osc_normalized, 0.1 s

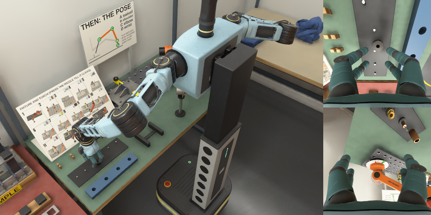R 250 -418 1042, 41 29 -87, -58 81 0, 112, tips 19 -66 131, 19 66 131, -19 66 131, -19 -66 131. L 220 547 913, 0 0 -100, -100 0 0, 38, tips 18 27 131, 19 -27 131, -19 -27 131, -19 27 131. Base. Camera -520 880 1987, 48 -52 -70, -74 -68 -1

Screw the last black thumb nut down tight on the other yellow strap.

[0.000, 0.000, 0.000, 0.000, 0.000, 0.000, -1.00, 0.000, 0.000, 0.000, 0.000, 0.000, 0.000, 0.000, 0.000, 0.000, 0.000, 0.000, 0.000, -0.001, -0.002, -0.053, 0.000, 0.000, 0.000, 0.32, 0.000, 0.000, 0.000, 0.000, 0.000, 0.000, 0.000, 0.000, 0.000, 0.000, 0.000, 0.000, 0.000, 0.000, 0.000]
